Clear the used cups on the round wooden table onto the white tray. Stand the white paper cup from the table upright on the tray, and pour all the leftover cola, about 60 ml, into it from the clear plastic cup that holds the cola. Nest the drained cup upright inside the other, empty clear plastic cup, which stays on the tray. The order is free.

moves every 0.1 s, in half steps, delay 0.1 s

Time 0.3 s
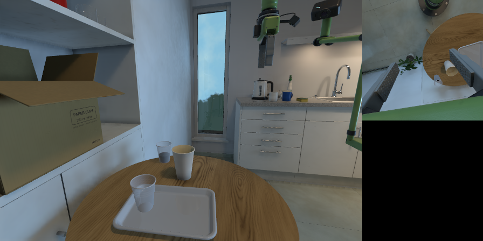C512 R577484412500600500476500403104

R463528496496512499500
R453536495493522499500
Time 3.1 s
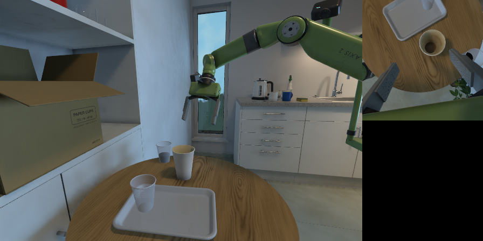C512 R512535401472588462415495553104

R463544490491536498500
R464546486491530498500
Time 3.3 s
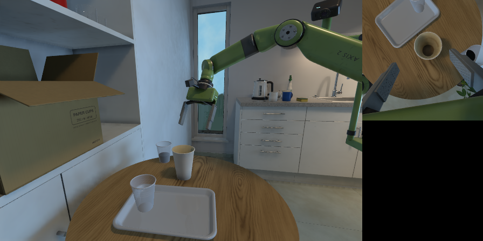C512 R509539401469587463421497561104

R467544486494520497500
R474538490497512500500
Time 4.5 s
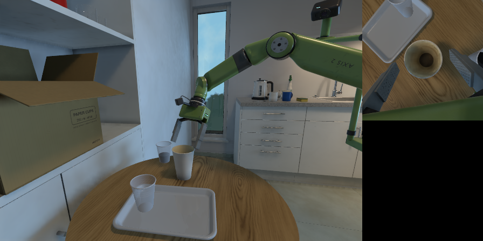C512 R500555395466587464427500569104

R485538484
R491522492
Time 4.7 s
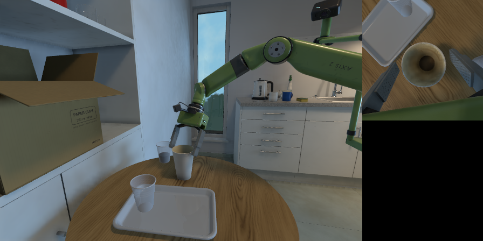C512 R499559393466587464427500569104

R494514495
hold
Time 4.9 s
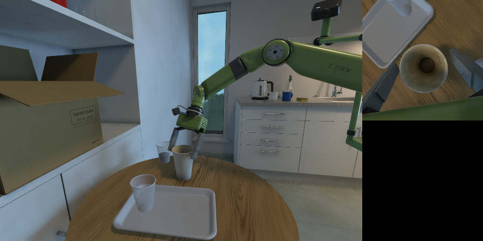C512 R498561393466587464427500569104

hold
hold
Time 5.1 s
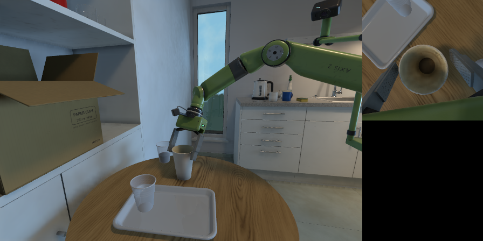C512 R498561393466587464427500569104

R503502500500500500493
R503504500500500500473
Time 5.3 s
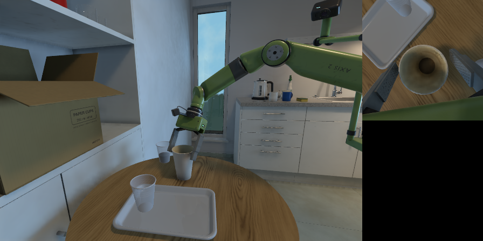C512 R498561392466587464427500569101

hold
hold
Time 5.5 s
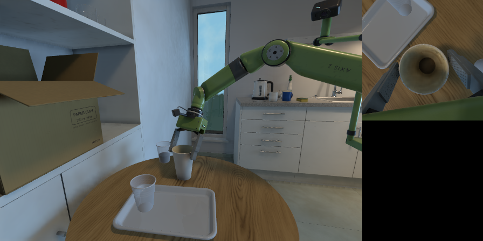C512 R498561393466587464427500569082

hold
R500500500500500500494
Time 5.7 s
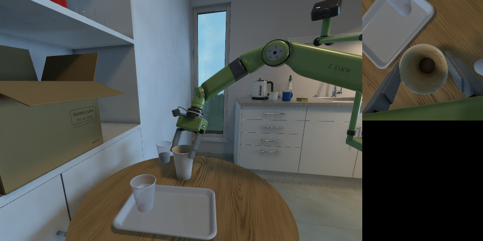C512 R498561393466587464427500569079

hold
R500498500
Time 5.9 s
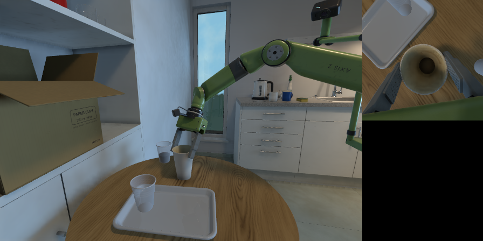C512 R498561393466587464427500569076

R500482500
R500464500
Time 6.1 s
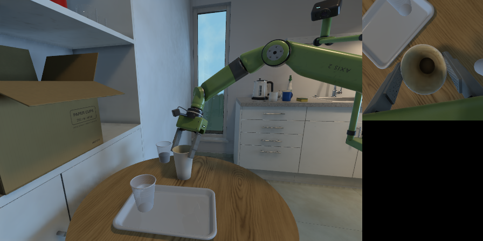C512 R498559393466587464427500569075

R500452500
R500452500
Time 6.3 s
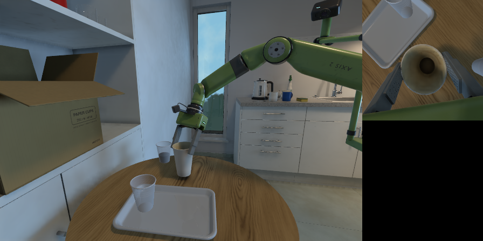C512 R498554393466587464427500569075

R501470499
R500488500
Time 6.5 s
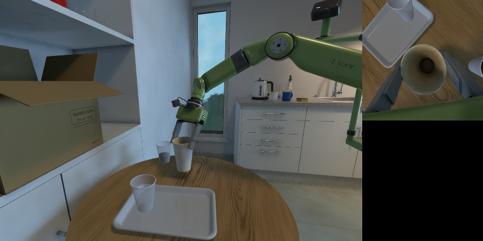C512 R499552392466587464427500569075

hold
R500500500
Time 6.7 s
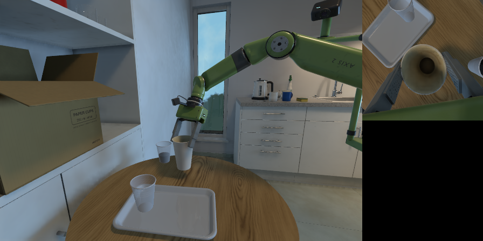C512 R498551393466587464427500569075

hold
hold
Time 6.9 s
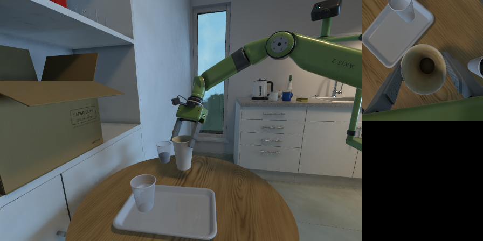C512 R499551392466587464427500569075

R501496487
R503492470
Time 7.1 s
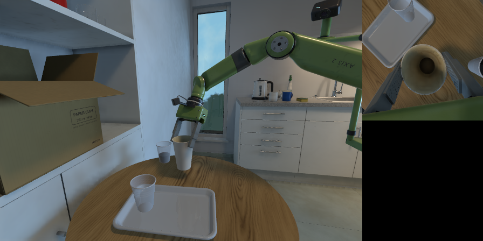C512 R499551392466587464427500569075

R504490439
R505494415
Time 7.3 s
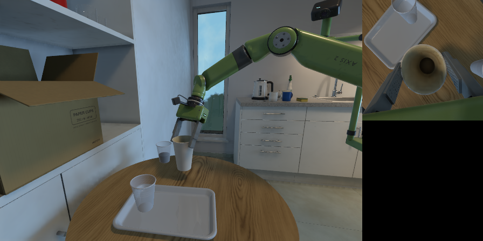C512 R499550386466587464427500569075

R505496399
R505500394
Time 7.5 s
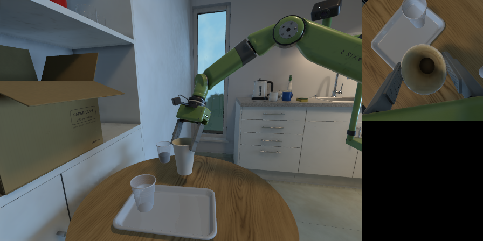C512 R500550374465587464427500569075

R506508392
R507518401
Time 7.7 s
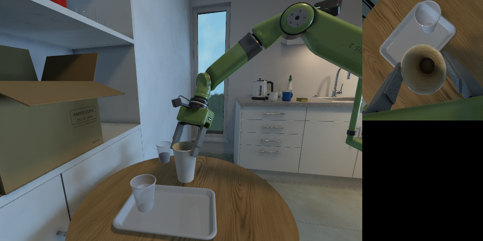C512 R500550365465587464428500569075

R508532426
R505542456
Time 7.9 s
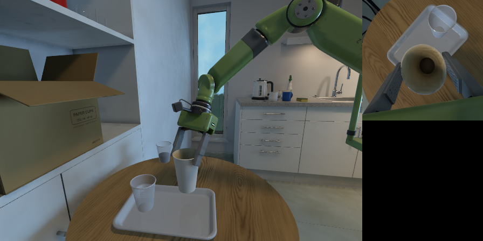C512 R501553357465587464428500569075

R503540479
R501528493
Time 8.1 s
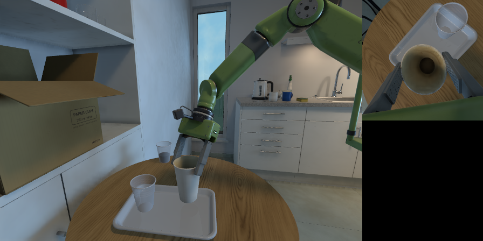C512 R501558354466587464427500569075

R500516500
R499512501
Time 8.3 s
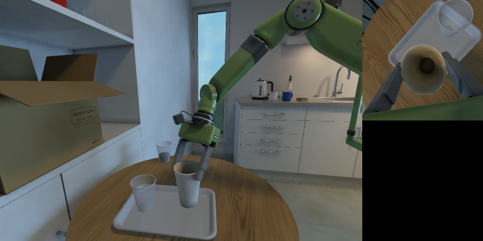C512 R501560354466587464427500569075

hold
hold
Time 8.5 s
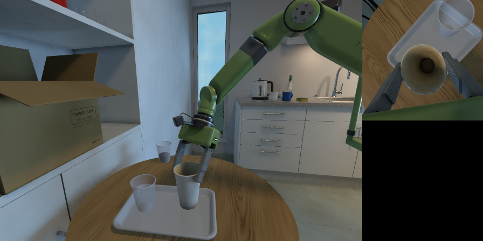C512 R501560354466587464427500569075

R500500500
hold
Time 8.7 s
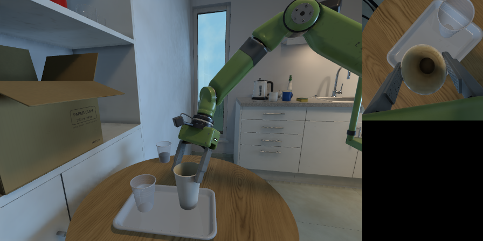C512 R501560354466587464427500569075

hold
R500500500500500500529
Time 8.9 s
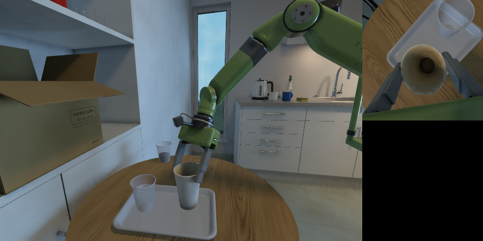C512 R501560354466587464427500569075

hold
hold
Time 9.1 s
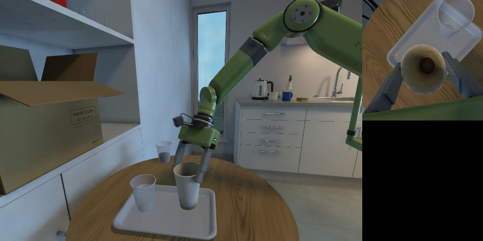C512 R501560354466587464427500569082

hold
hold
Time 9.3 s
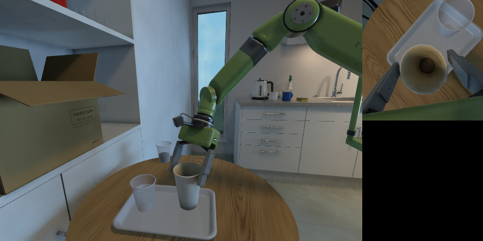C512 R501560354466587464427500569104

hold
hold
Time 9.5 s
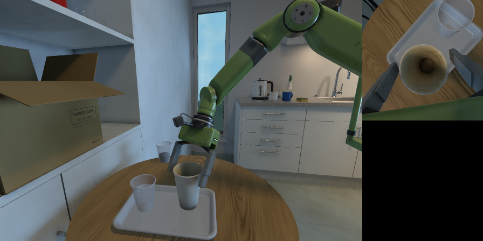C512 R501560354466587464427500569104

hold
R501486501
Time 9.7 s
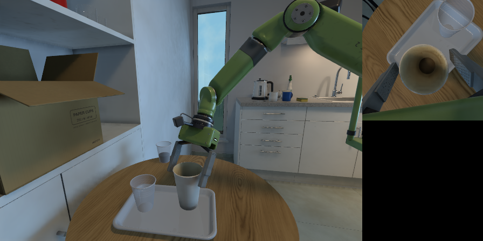C512 R501560354466587464427500569104

R503466508499502501500
R503440530497506503500
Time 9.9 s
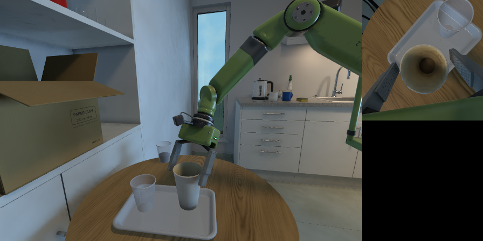C512 R502556356465586464428500569104

R498426552495514506500
R487436577492524509500
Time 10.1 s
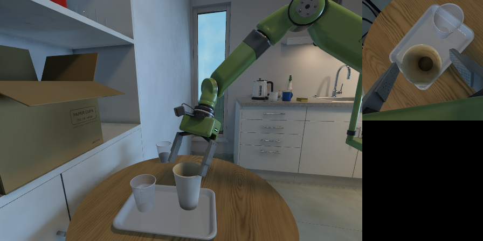C512 R501550360462585464431499572104

R476458595489530512500
R471476609489534515500
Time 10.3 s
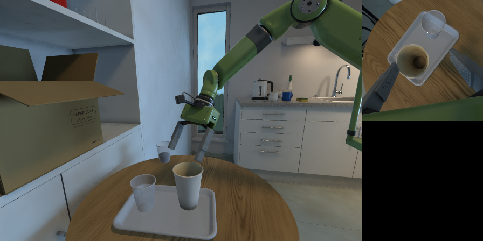C512 R498545372453581466441500581104

R468486615488536516500
R467492613489538517500
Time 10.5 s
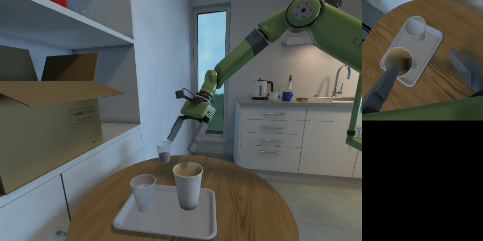C512 R496544381447578468449500586104

R468496612492538517500
R471500609494538519500
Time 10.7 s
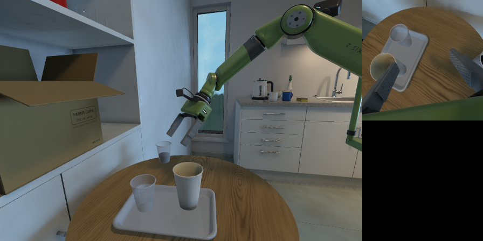C512 R492543395436573475464500593104

R474506609495538520500
R472508610495536520500
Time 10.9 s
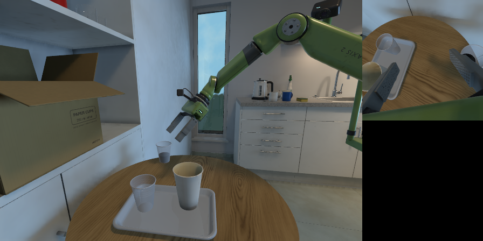C512 R489544405429568482476500597104

R471508612497536519500
R474512603498532517500
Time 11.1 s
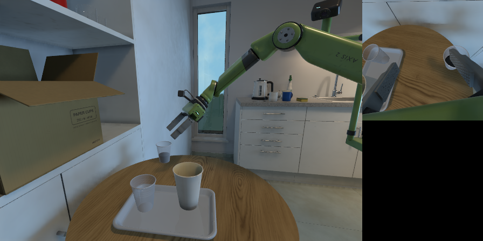C512 R487544414424564488485501599104

R479516589501526514500
R486522563500516508500
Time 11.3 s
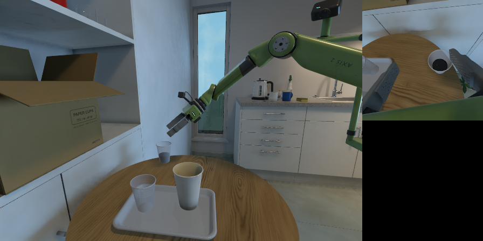C512 R485546423420560495494500600104

R492522536
R495516514501502501500
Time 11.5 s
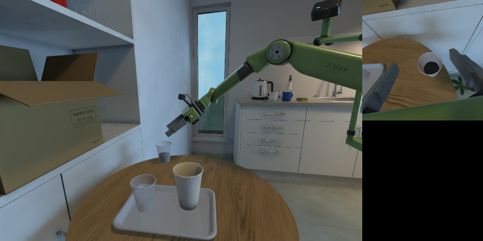C512 R484548428419559497497501600104

hold
hold
